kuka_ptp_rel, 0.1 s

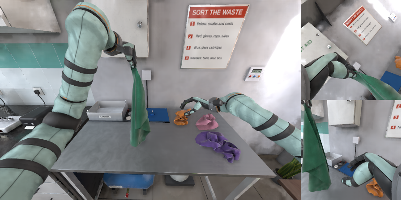R joints 49 65 -27 107 103 -54 57, 518 -155 312, 0 73 -69, 96 19 20, 30, tips 12 18 105, 18 60 105, 4 60 106. L joints 84 28 -12 99 79 -126 74, 540 81 521, 46 -14 -88, -84 26 -48, 0, tips 10 -36 105, 17 -39 104, 3 -43 106. Torso joints 334. Base. Head 2 27. Camera 109 1 600, 87 2 -50, 3 -100 0

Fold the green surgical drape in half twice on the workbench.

L: PTP_REL {A1 -0.39, A2 0.18, A3 0.91, A4 -0.15, A5 1.03, A6 1.24, A7 -2.60}
